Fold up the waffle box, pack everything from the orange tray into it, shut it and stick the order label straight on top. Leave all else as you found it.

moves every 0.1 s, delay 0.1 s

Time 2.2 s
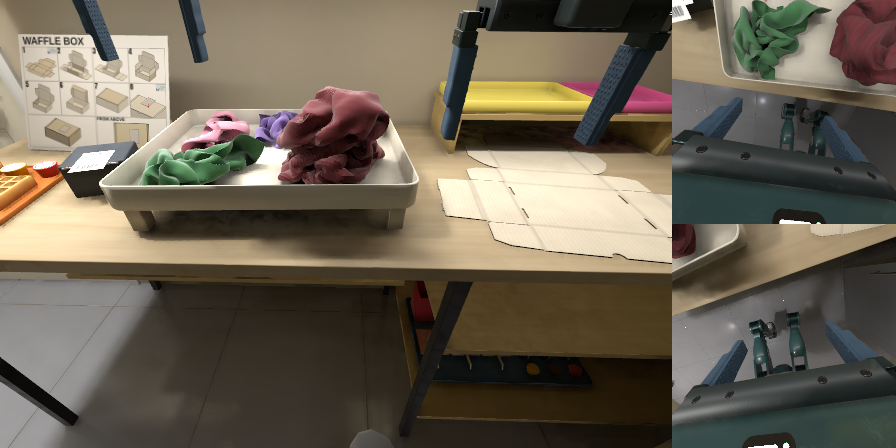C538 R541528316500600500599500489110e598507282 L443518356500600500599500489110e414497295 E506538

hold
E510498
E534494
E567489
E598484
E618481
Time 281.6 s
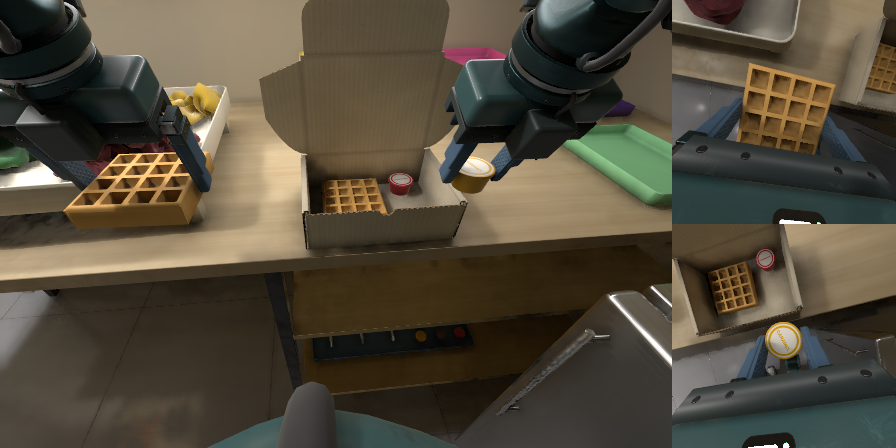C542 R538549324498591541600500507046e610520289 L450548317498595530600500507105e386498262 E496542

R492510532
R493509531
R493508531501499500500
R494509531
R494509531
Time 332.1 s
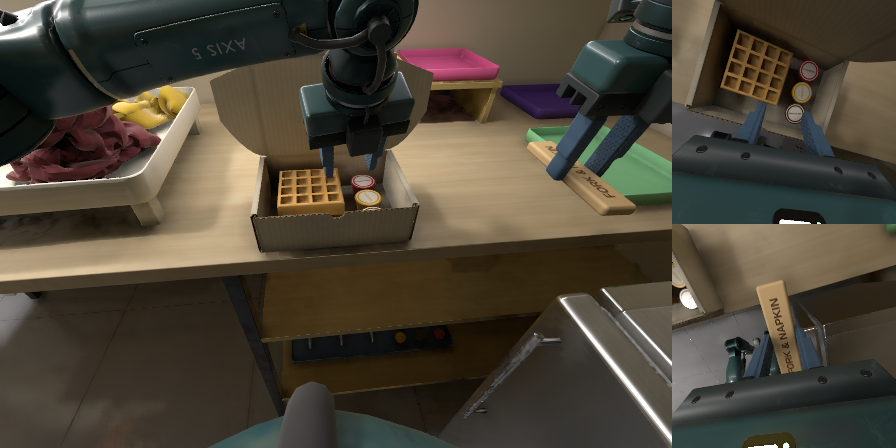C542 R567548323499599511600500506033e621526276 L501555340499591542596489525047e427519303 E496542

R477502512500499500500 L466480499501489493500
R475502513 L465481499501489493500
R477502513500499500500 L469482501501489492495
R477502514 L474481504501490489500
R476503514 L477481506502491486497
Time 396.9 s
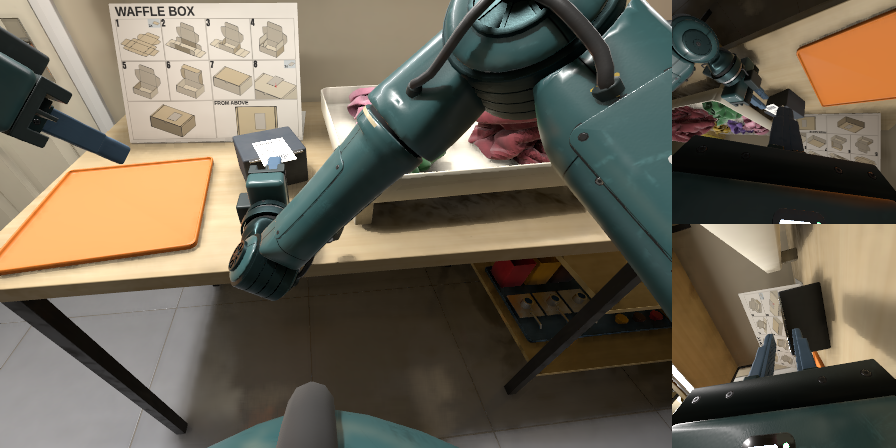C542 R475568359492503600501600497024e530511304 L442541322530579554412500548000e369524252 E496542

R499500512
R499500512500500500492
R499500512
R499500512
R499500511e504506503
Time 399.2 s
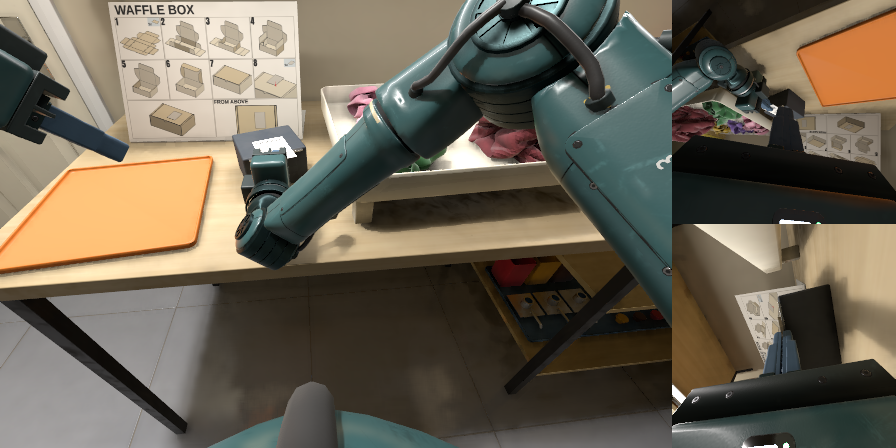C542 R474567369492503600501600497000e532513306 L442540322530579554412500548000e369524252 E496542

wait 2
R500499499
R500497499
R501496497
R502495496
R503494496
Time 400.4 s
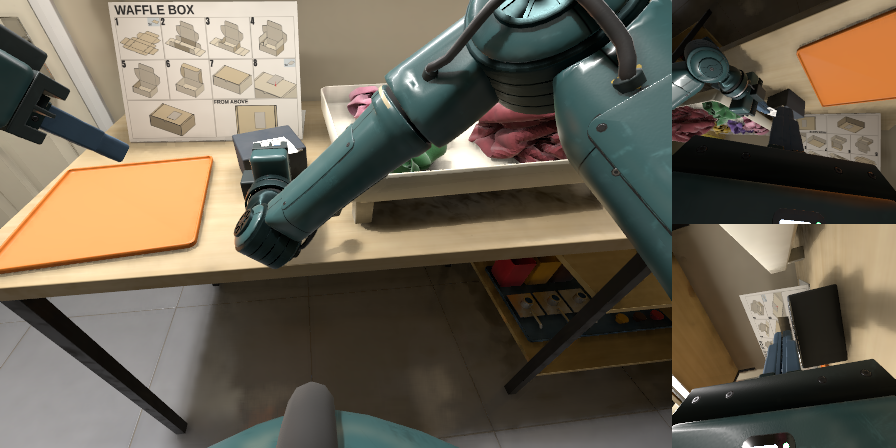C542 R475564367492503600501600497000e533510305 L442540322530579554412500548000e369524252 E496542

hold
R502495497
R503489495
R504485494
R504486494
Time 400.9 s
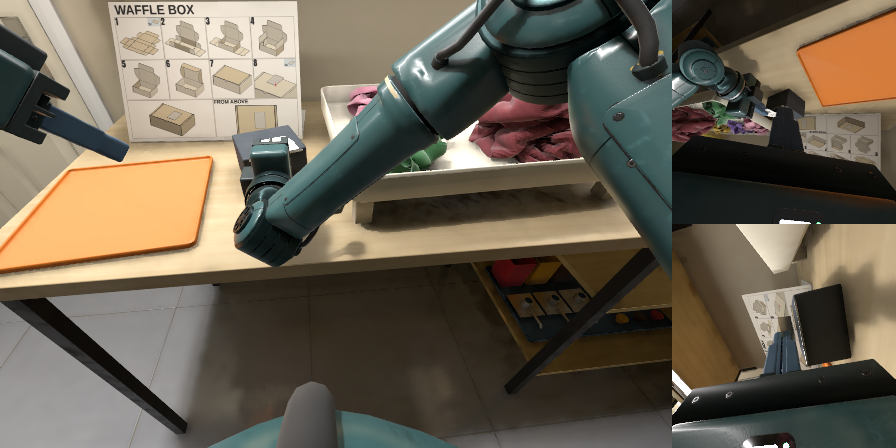C542 R476561365492503600501600497000e534508304 L442540322530579554412500548000e369524252 E496542

R506488490500501500500
R509488486500503500500
R510488484500504500500
R511489485499504499500
R510489485499503500500
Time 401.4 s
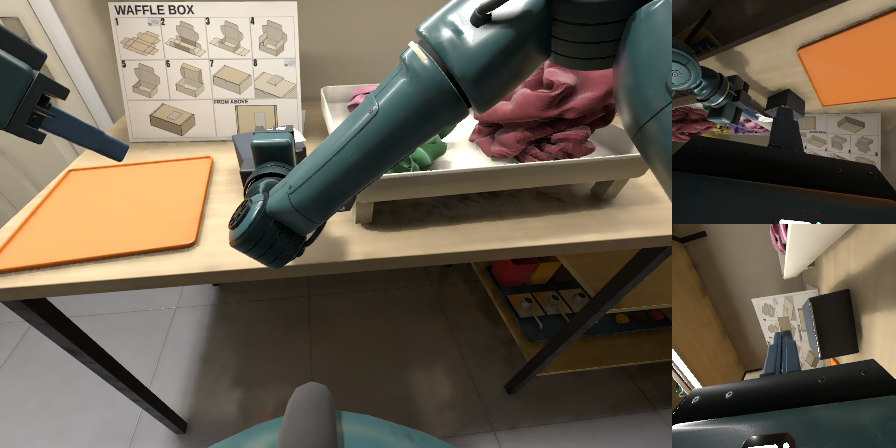C542 R481553358497504600501600496000e538501301 L442540322530579554412500548000e369524252 E496542

R511489484499503500500
R516490481499505500500
R522492479499506500500
R524493478499506500500
R524493478499507499500
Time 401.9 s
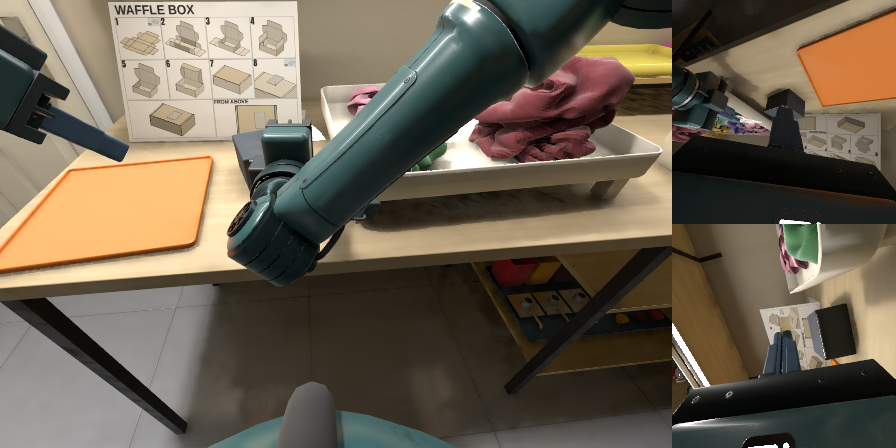C542 R490549348504506600501600494000e542496299 L442540322530579554412500548000e369524252 E496542

R523493478499507499500e505488493
R524494477499506500500e501481485
R525493477499506500500e497475477
R525493477499507500500e495474473
R525493477499507500500e498477474
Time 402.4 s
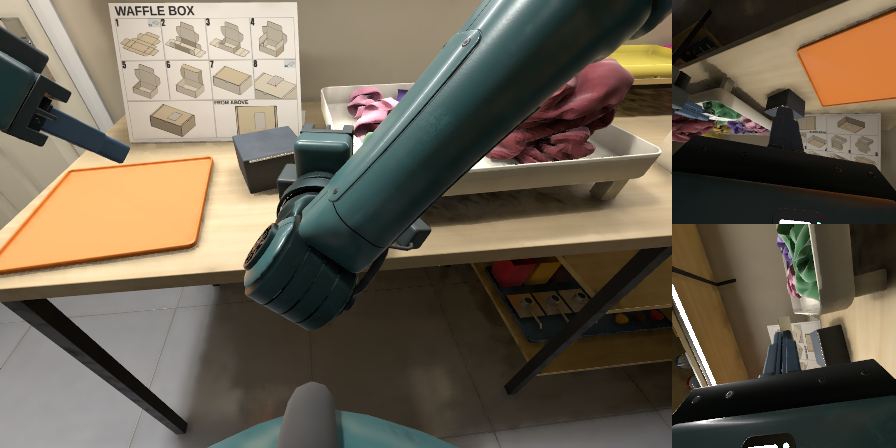C542 R503545335516507598501600492000e544487292 L442541322530579554412500548000e369524252 E496542

R523494479498506500500e500482477
R514497488499504500500
R505499496
hold
hold
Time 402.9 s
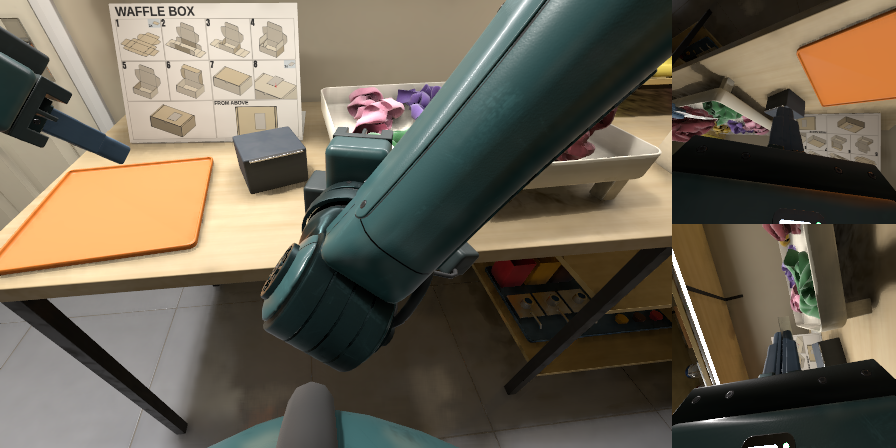C542 R511544328522509597500600491000e544480283 L442541322530579554412500548000e369524252 E496542

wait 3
R499500500
hold
R499500500
hold
hold
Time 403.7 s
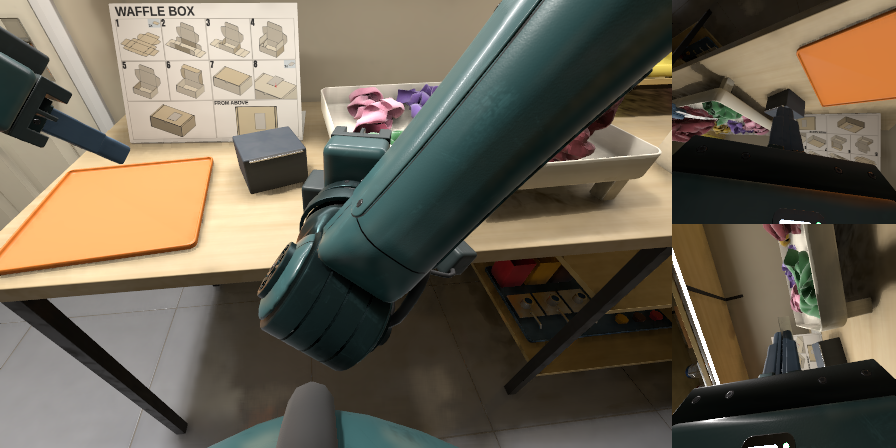C542 R510543328523509597500600491000e544480283 L442541322530579554412500548000e369524252 E496542

hold
B500499500
B500498500
B500496500
B500494500
B500491500
B500490500
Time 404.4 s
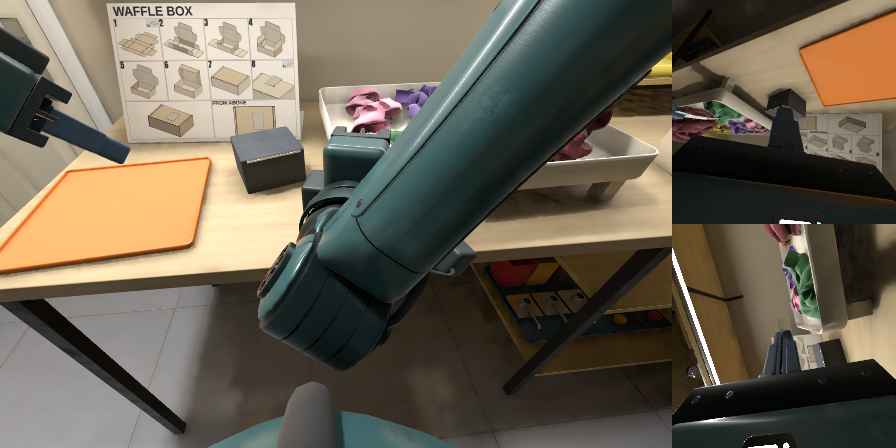C542 R510543328523509597500600491000e544480283 L442541322530579554412500548000e370524252 E496542

B500488500
B501487500
B501485500
B500483500
B500482500
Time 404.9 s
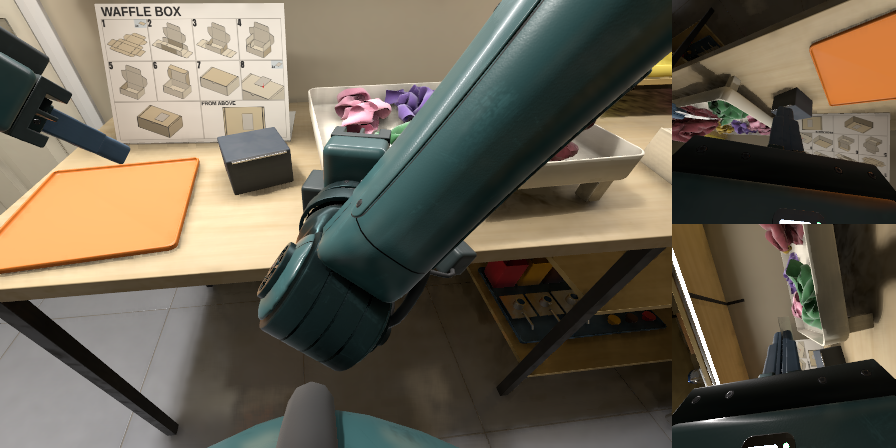C542 R510543328523509597500600491000e544480283 L442541322530579554412500548000e369524252 E496542

B500480500
B500478500
B501477500
B501476500
B500474500
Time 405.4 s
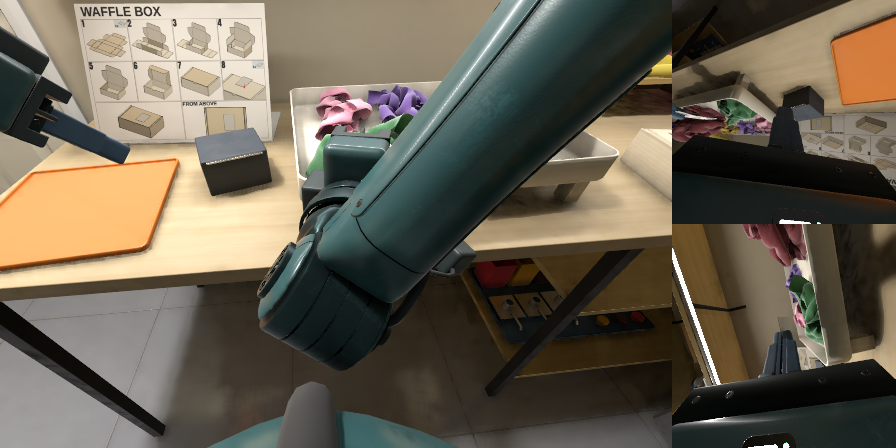C542 R510543328523509597500600491000e545480283 L442541322530579554412500548000e370524252 E496542

B500472500
B501471500
B501470500
B500469500
B500468500
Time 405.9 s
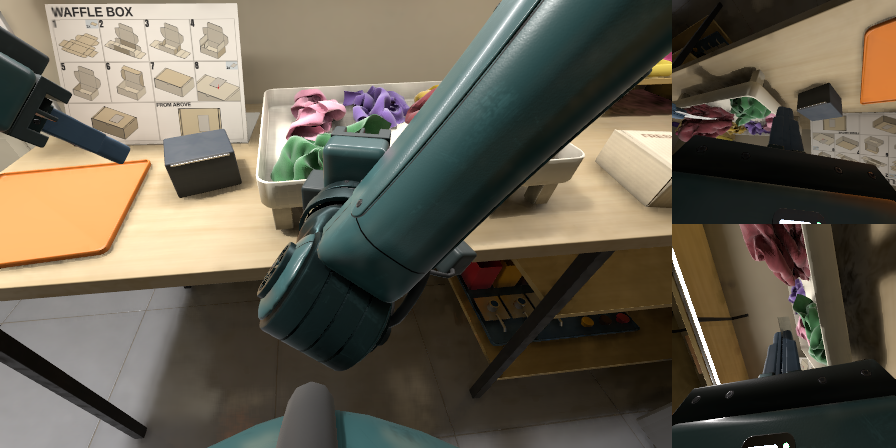C542 R510543328523509597500600491000e546480283 L442541322530579554412500548000e371524252 E496542

B501467500
B501466500
B501465500
B500464500
B500464500
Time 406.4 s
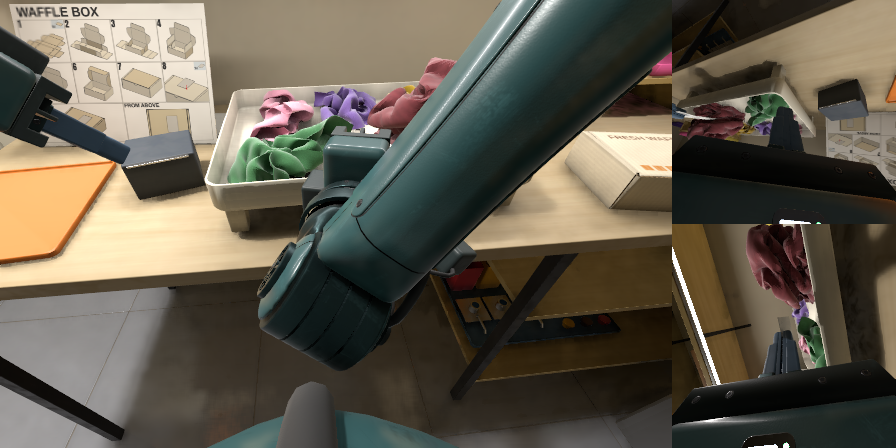C542 R510543328523509597500600491000e546480283 L442541322530579554412500548000e371524252 E496542

B501462500
B501462500
B501461500
B501461500
B501460500
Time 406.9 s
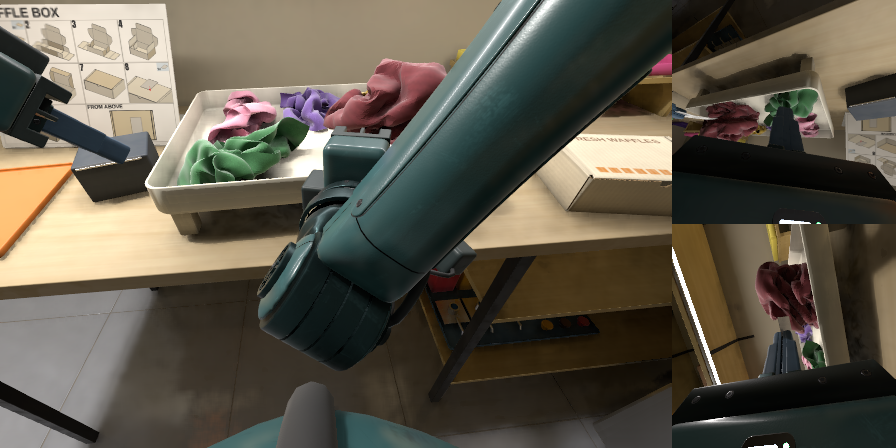C542 R510543328523509597500600491000e544480283 L442541322530579554412500548000e369524252 E496542

B500460500
B500460500
R500500500 B501460500
B501460500
B501459500
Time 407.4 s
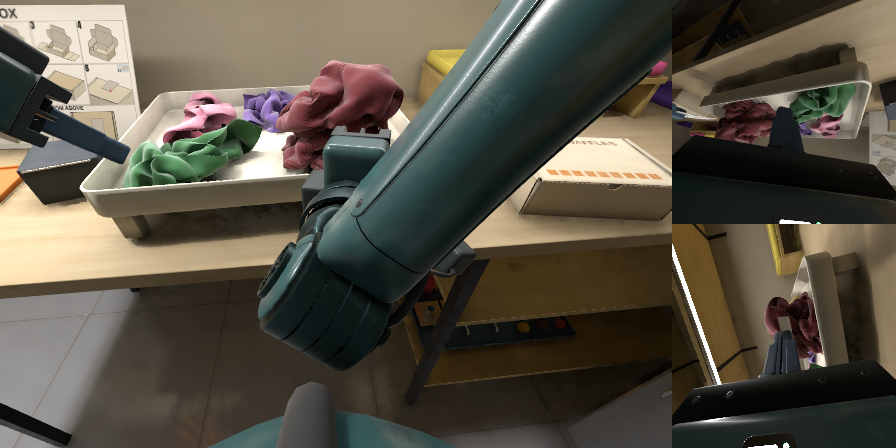C542 R510543328523509597500600491000e546480283 L442541322530579554412500548000e371524252 E496542

B501459500
B501460500
B500460500
B500460500
B501461500
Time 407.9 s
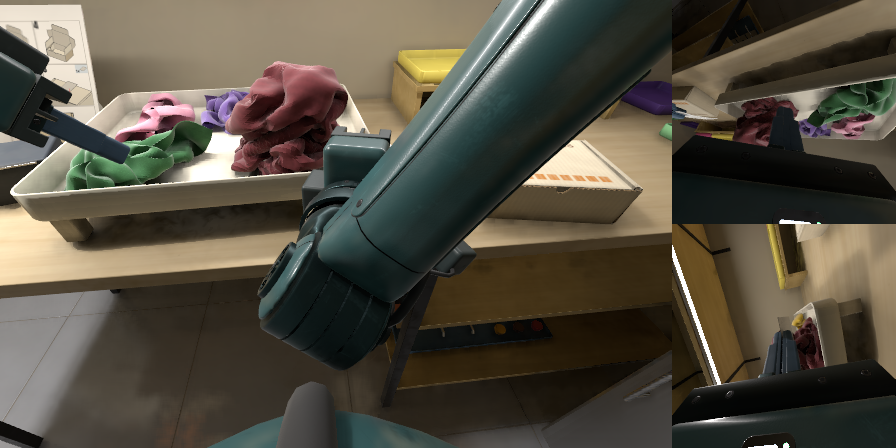C542 R510543328523509597500600491000e546480283 L442541322530579554412500548000e371524252 E496542

B501461500
B501462500
B501462500
B500464500
B500465500
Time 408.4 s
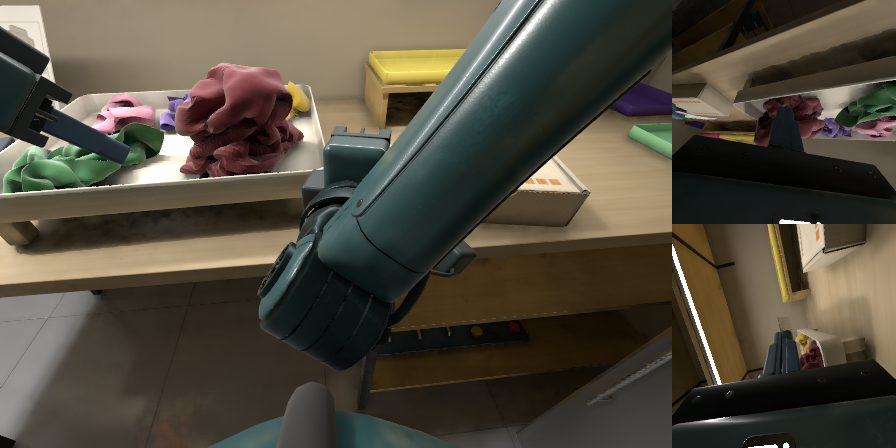C542 R510543328523509597500600491000e546480283 L442541322530579554412500548000e371524252 E496542

B501465500
B501466500
B501467500
B500468500
B500469500
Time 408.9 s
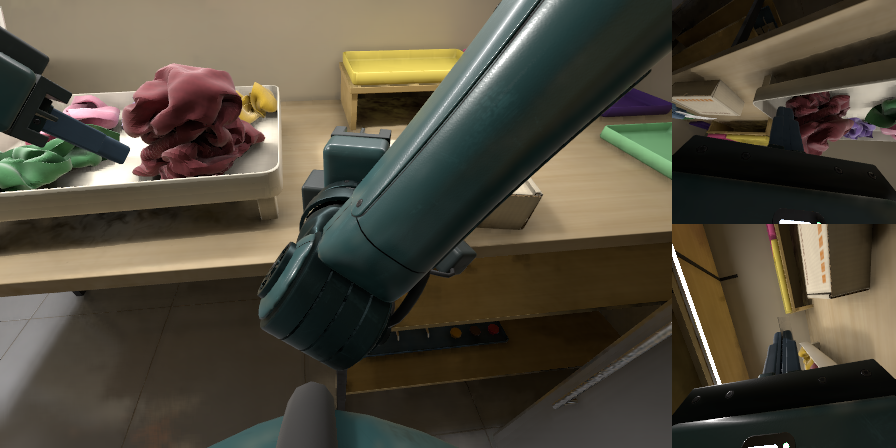C542 R510543328523509597500600491000e545480283 L442541322530579554412500548000e371524252 E496542

B500470500
B501472500
B501473500
B501474500
B500476500
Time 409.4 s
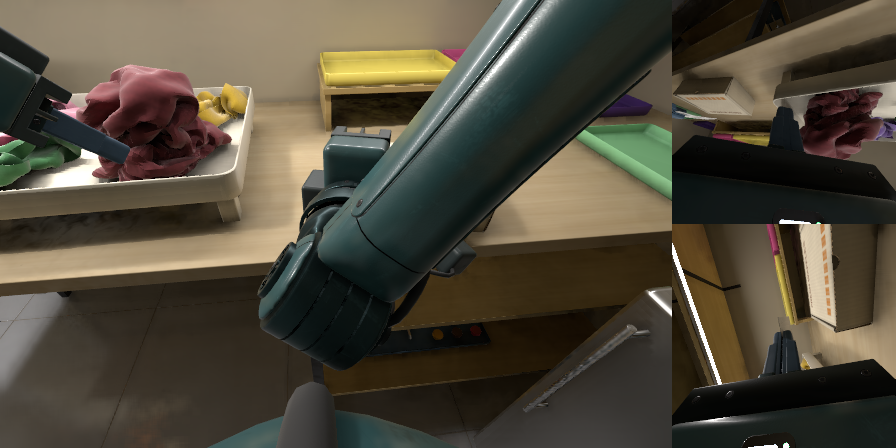C542 R510543328523509597500600491000e545480283 L442541322530579554412500548000e370524252 E496542

B500478500
B500479500
B501480500
B501482500
B500484500
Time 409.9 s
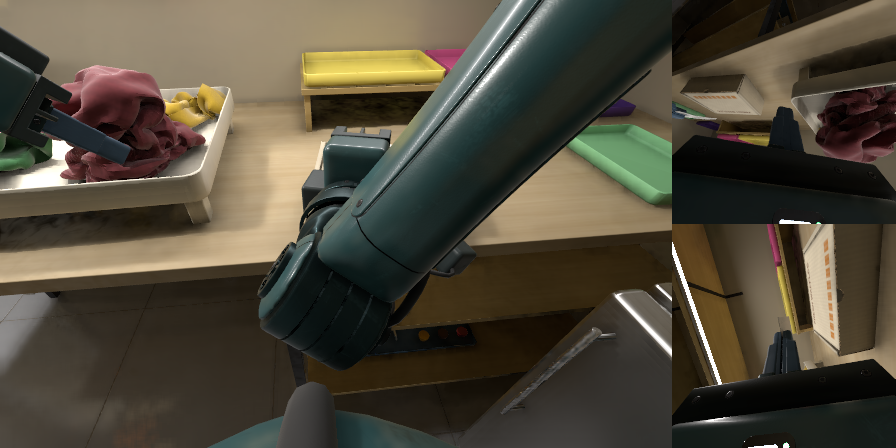C542 R510543328523509597500600491000e545480283 L442541322530579554412500548000e370524252 E496542

B500486500
B500487500
B500489500
B500491500
B500493500
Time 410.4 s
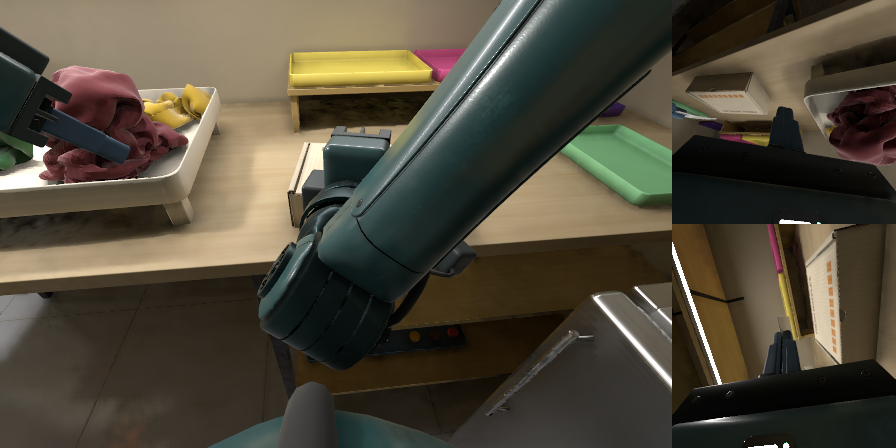C542 R510543328523509597500600491000e544480283 L442541322530579554412500548000e369524252 E496542

B500494500
B500496500
hold
hold
hold
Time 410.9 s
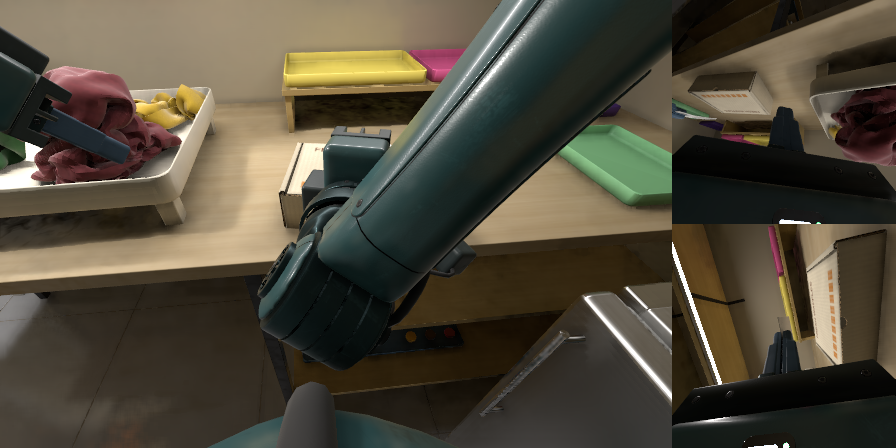C542 R510543328523509597500600491000e544480283 L442541322530579554412500548000e369524252 E496542

hold
hold
R500503509499503500500 L509499511499498500514
R500507519498506500500 L518498523498496501507
R500509523497507499500 L522498528497495501500
R499508521497507499500 L521497525497495501504
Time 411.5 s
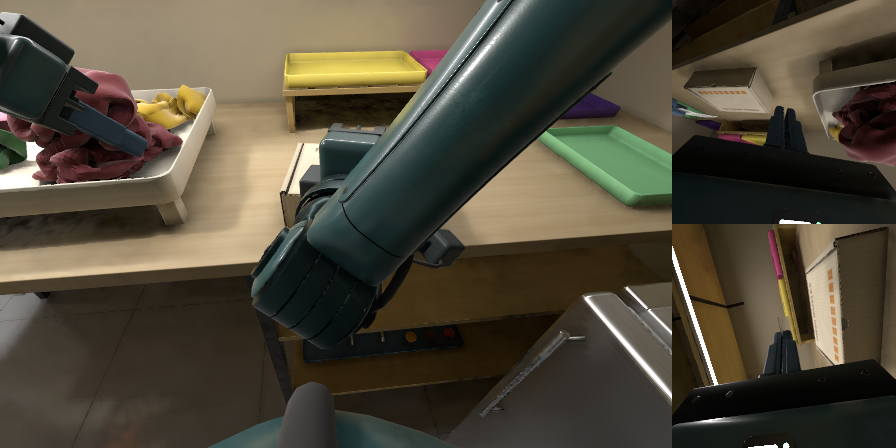C542 R510546334528511595500599489000e542482286 L448541328527580553410501545004e374519262 E496542

R499507520497506500500 L521496524498496501500
R499507521497506500500 L522497525498496500504
R499508522497507500500 L522498525498495500500
R499508521497506500500 L521497525498495501500e526485524
R499509517497503500500 L521497526498495501500
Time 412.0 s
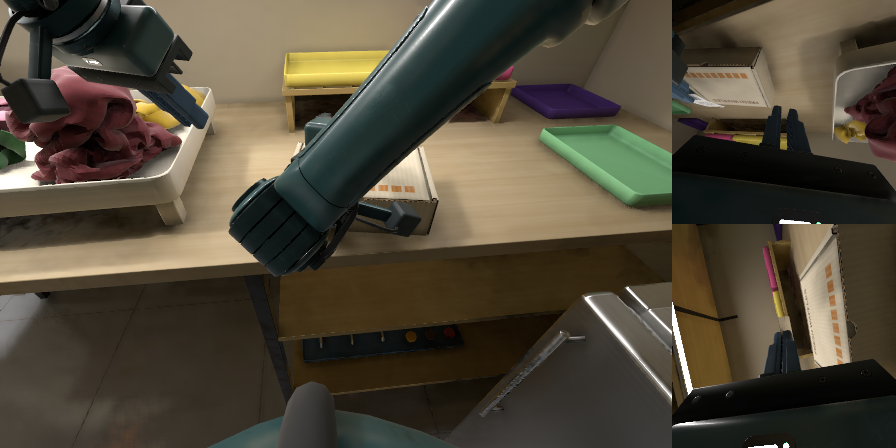C542 R510550345541516590499599483000e540488292 L460539342521583551407502536010e388511277 E496542

R499510513497501500500 L522496525498495501504
R499511511497500500500 L521498525498496501500
R500512511497500500500 L521498526498496500500
R500511511497500500500 L521497525498495500500
R500511510497500500500 L521497524498495501504
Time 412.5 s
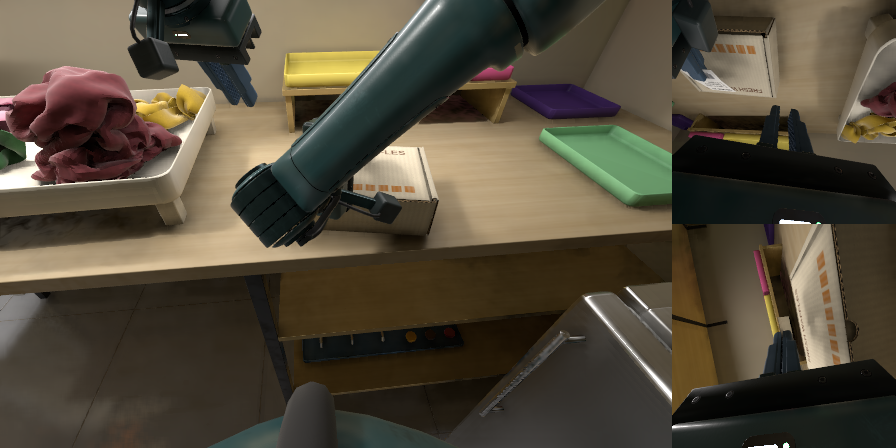C542 R509555353543521588498597478000e539492296 L471538356516586548404502528014e405507289 E496542

R500506506 L522502517498496501500
R499502502 L523508511498497500500
L523510508499497500500
R500500500 L524510508499496501504
L524509508498496501500
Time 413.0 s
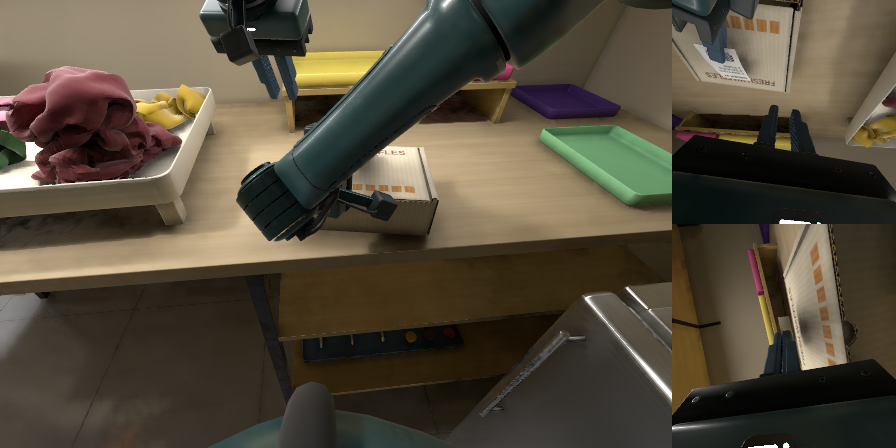C542 R509558355543523588498597476000e539494297 L482540363512588546402502522018e417507295 E496542

L524509508498497500500
L523509508499497500500
L523509508499497501504
L524509508498497501500
L523510507498497500500
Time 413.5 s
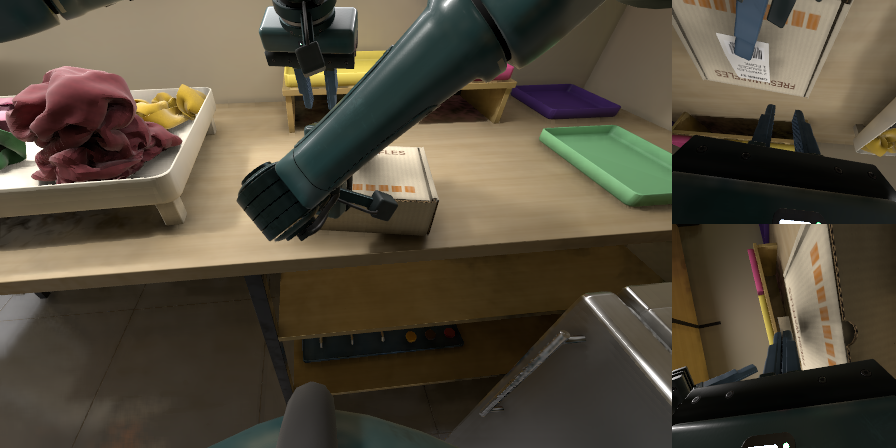C542 R509558355543523588498597476000e539493297 L497545368507590543401501514026e436509301 E496542

L519511505499497500500
L515512502
L514512500500499500500
L513512500499498500500
L513512501
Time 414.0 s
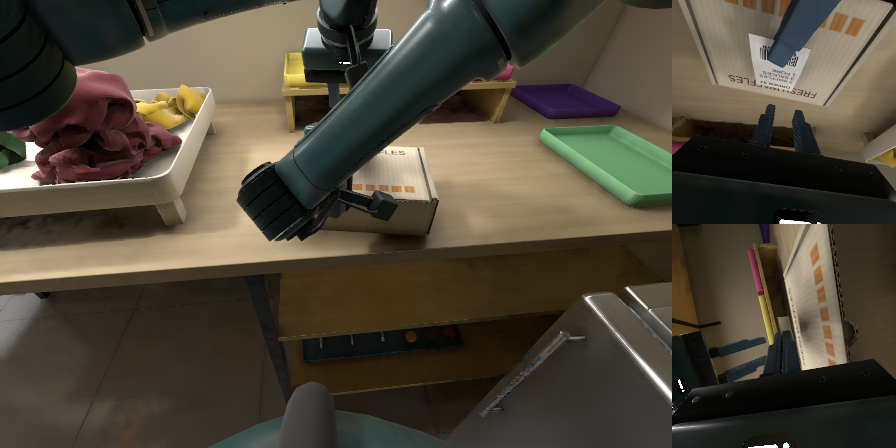C542 R509558355543523588498597476000e539493297 L506552370505591541401501510026e446512302 E496542

L512511500499499500500
L507507500
hold
L500500500
hold
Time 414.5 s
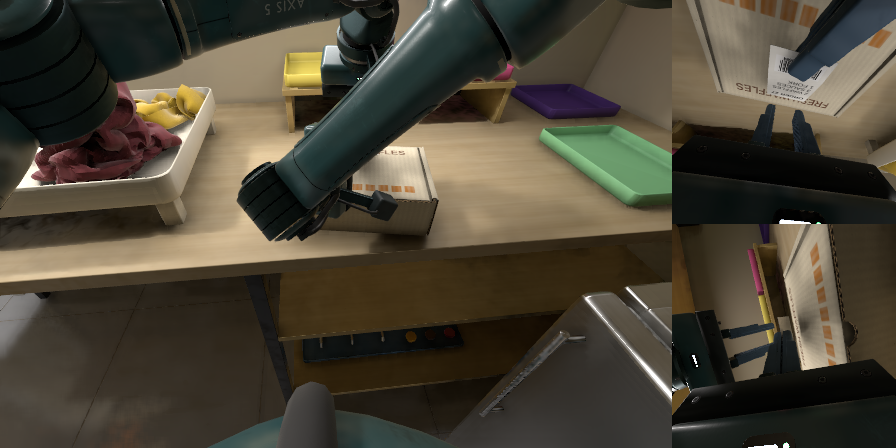C542 R509558355543523588498597476000e539493297 L510556370504592540400501509026e449514303 E496542

hold
R500504501 L500503500
R501507501500499500500 L500506500
R501508501 L499508500
R501508501 L499508500
R500507501 L500508500
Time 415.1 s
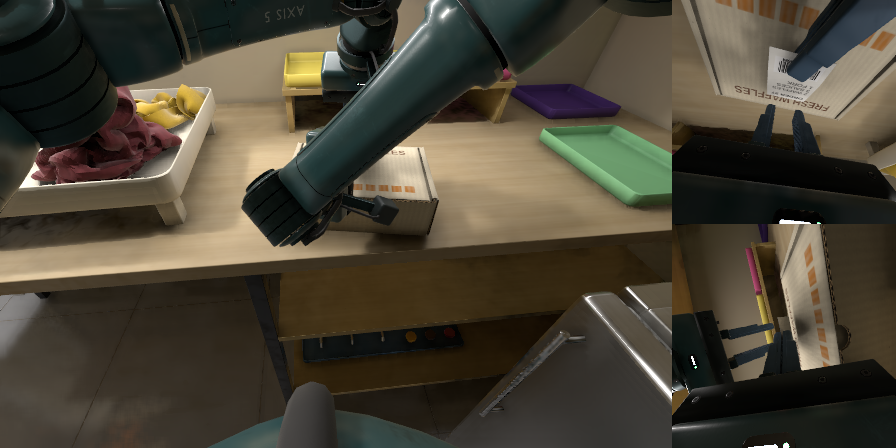C542 R510560355542523588498597476000e539495298 L510558370504591540400501509026e448515303 E496542

R500506500 L500507500
R500505499 L500507500
R500505498 L500507500
R500505498 L500508500
R500505499 L500508500
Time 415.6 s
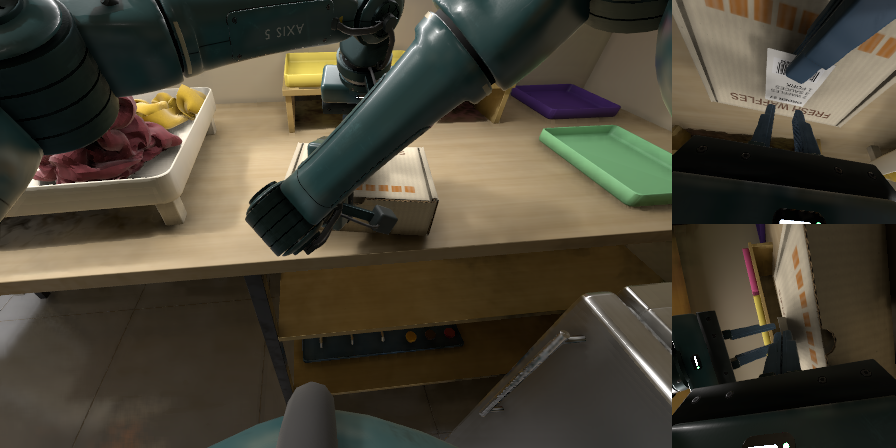C542 R510564355542523588498597476000e538497299 L510562370504592540400501509026e447517304 E496542

L499507500
R500501500 L499507500
hold
hold
hold
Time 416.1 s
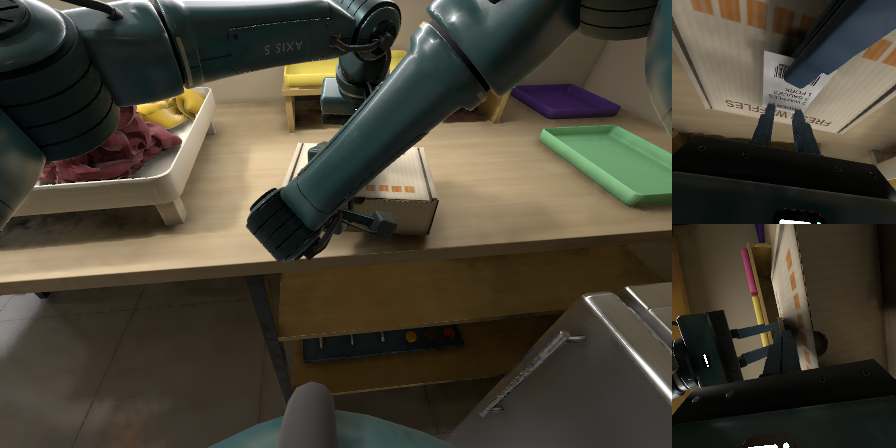C542 R510565355542523588498597476000e537497299 L510565370504592540400501509026e447518304 E496542

L500502500
L500505500
L500506500
L500505500
L500504500
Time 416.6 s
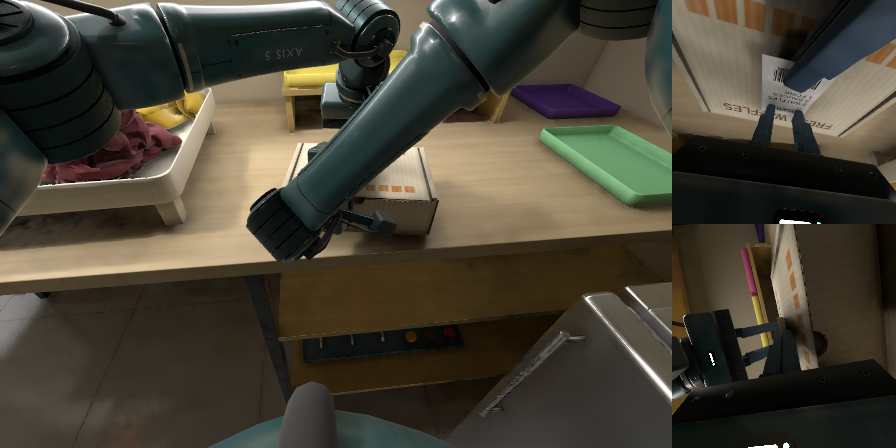C542 R510565355542523588498597476000e538497299 L510567370504591540400501509026e447518305 E496542

L500504500
L500505501
hold
hold
hold
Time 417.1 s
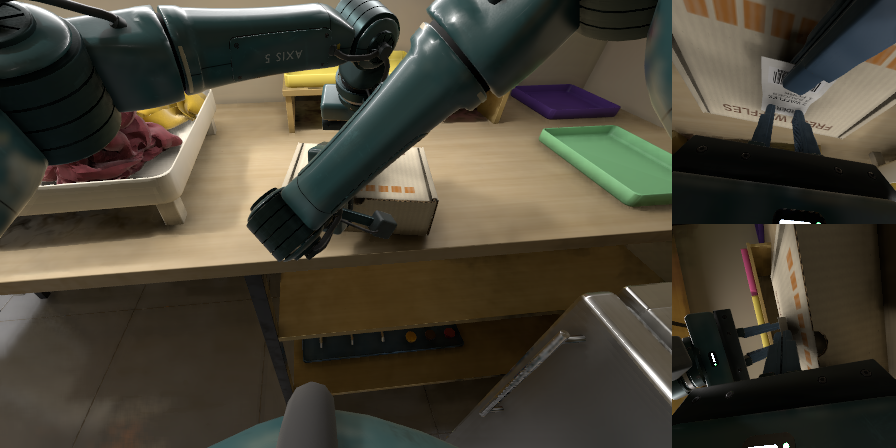C542 R510565355542523588498597476000e538498299 L510567370504591540400501509026e446519305 E496542

hold
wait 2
R500499500500500500514
R500499500500500500508
hold
hold
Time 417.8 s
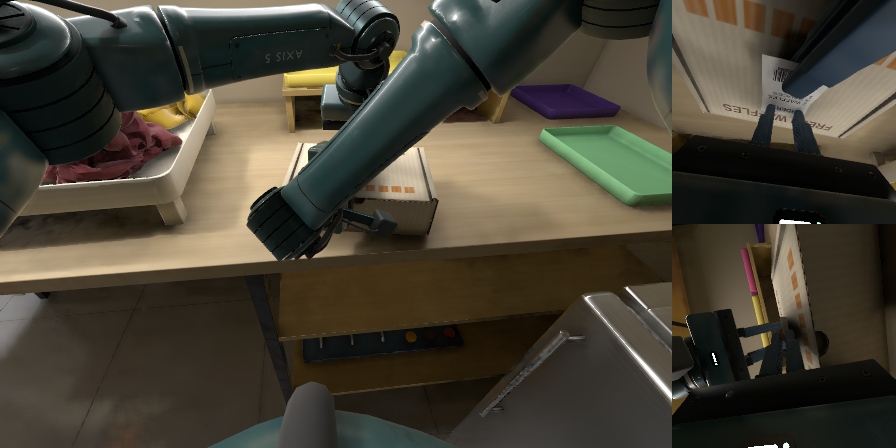C542 R510565355542523588498597476007e538497299 L510567370504591540400501509026e447519305 E496542

hold
hold
R500500499
R499500496
R499500493
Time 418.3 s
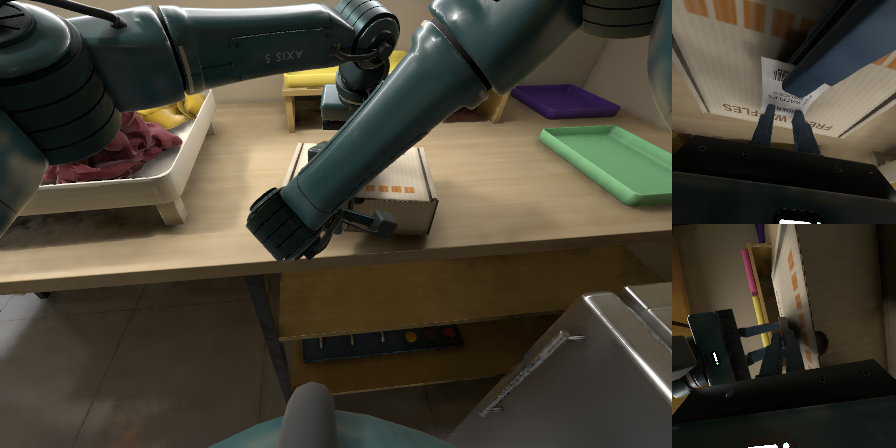C542 R510564354542523588498597476007e538497299 L510567370504591540400501509026e447519305 E496542

R499500491e496496496
R499500491
R499500490
R500500489
R501499488
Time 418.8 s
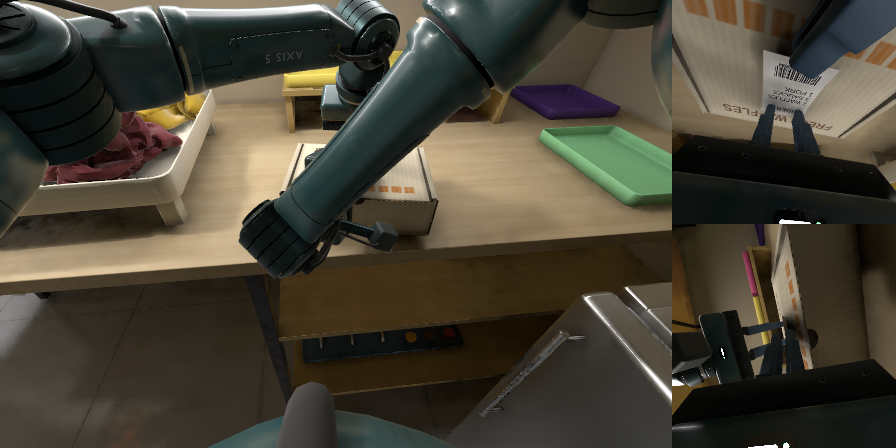C542 R509564348542523588498597476007e536496297 L510568370504591540400501509026e447519305 E496542

R502499485
R504498482
R507496480
R511495480
R510496484
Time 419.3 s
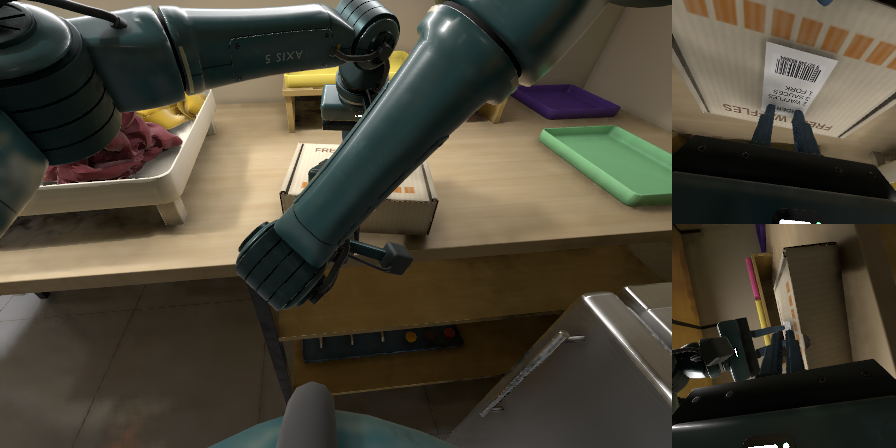C542 R512562338541523588498597476007e538492295 L510568370504591540400501509026e447519305 E496542

hold
R501500499
hold
R500501501
hold
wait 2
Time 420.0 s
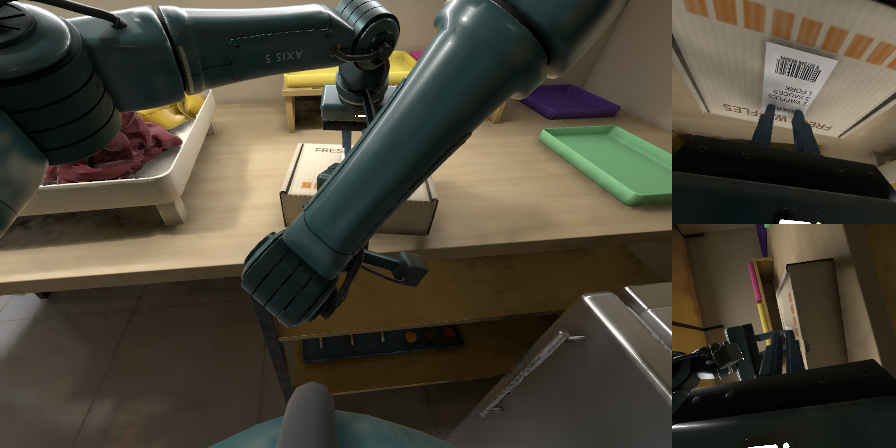C542 R513562336542523588498597476007e538492295 L510568370504591540400501509026e447519305 E496542

L500502500
L501499500
L500497497
L500495493
L499496489e494490497
L499498486
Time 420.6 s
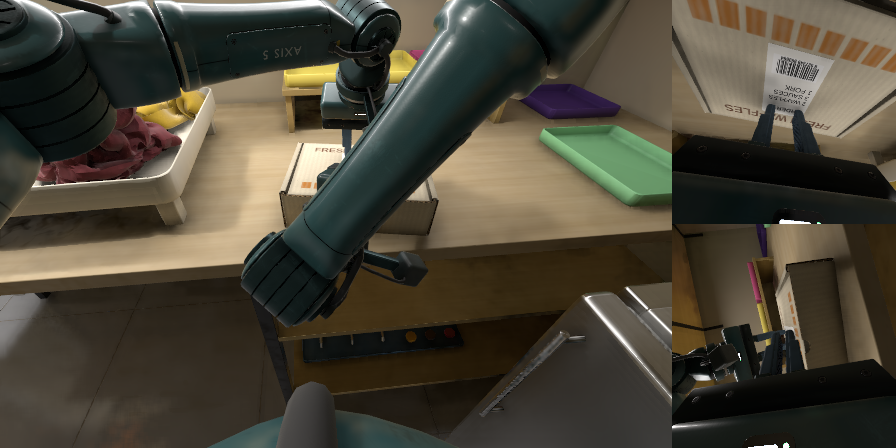C542 R513562336542523588498597476007e538492294 L510566368504592540400501509026e445516304 E496542

L498500487
L499503489
L499504493
L500505497
L500505499
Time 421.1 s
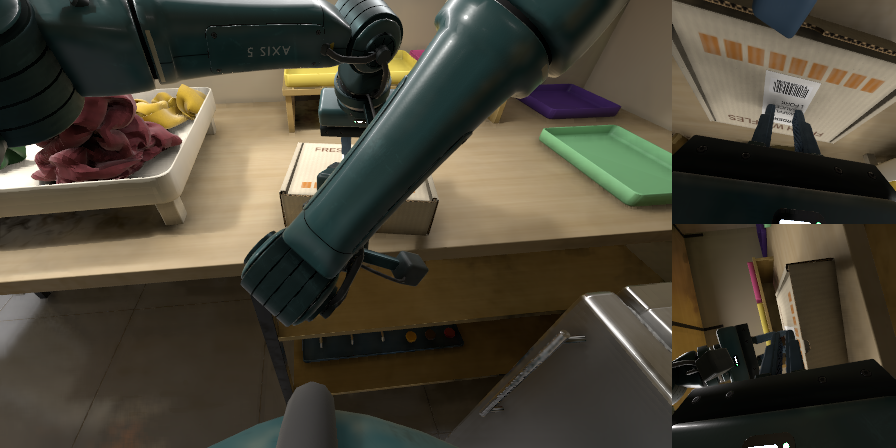C542 R513562336542523588498597476007e538491294 L509567362504591540400501509026e442515303 E496542

L501505500
L500504500
L500505500
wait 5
L500502500
L500499499
L500497496
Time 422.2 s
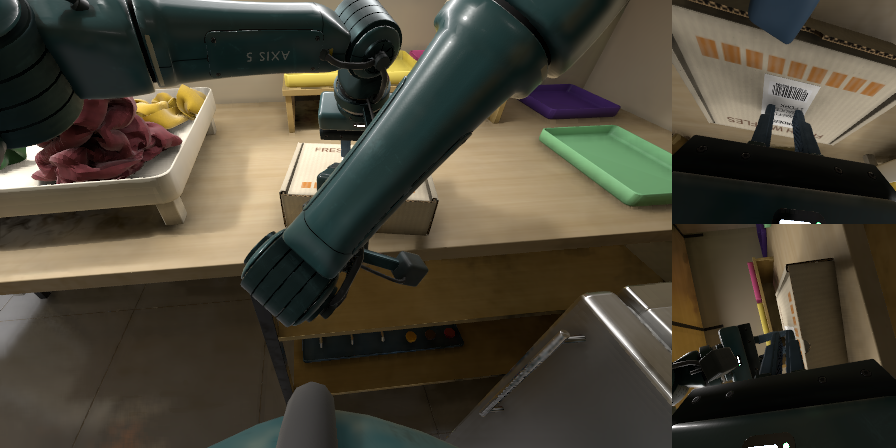C542 R513562336542523588498597476007e538492294 L509568362504591540400501509026e442515303 E496542

L500495493
L499496489
L499498486
L499500487
L499502489
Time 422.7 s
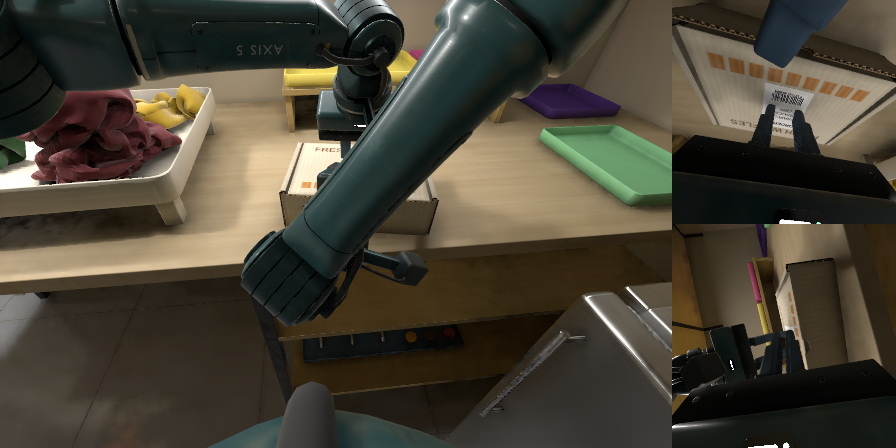C542 R513562336542523588498597476007e538491294 L509566357504591540400501509026e439512302 E496542

L500504494
L500505497
L500506499
L499505500
L500504500
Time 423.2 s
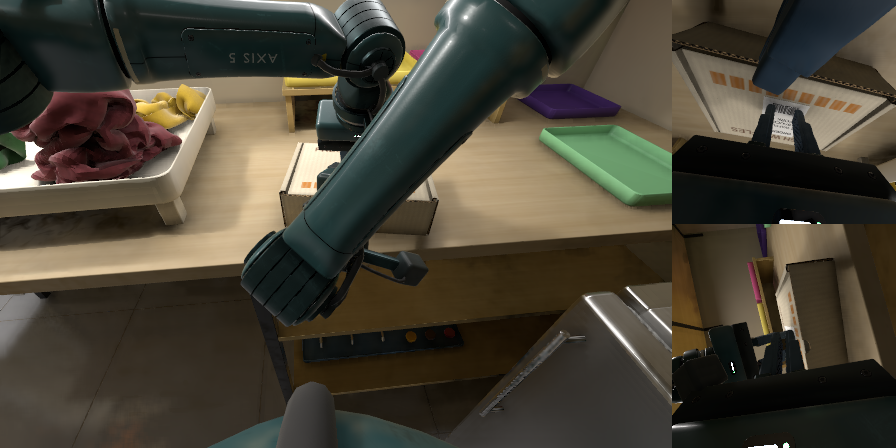C542 R513562336542523588498597476007e538491294 L509568354504591540400501509026e438512302 E496542

L500505500
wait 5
L499502500
L499498500
L499495500
R501499500500500501508 L499491500500500500508
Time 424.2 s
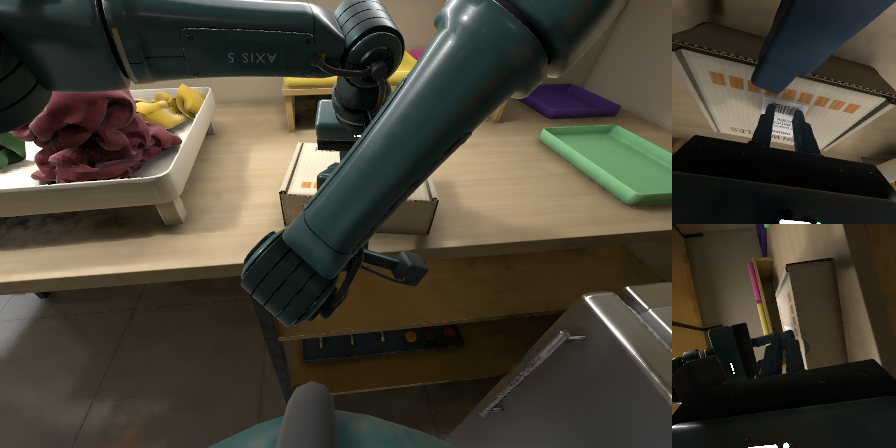C542 R513562336542523588498597476007e538491294 L509567354504591540400501509026e438512302 E496542

R508494499497498503500 L496487501
R516489499493495505514 L492484503500500500512
R520487498492495507500 L490482503
R520487498492495507508 L490481503500500500508
R520487498492495506500 L490481504
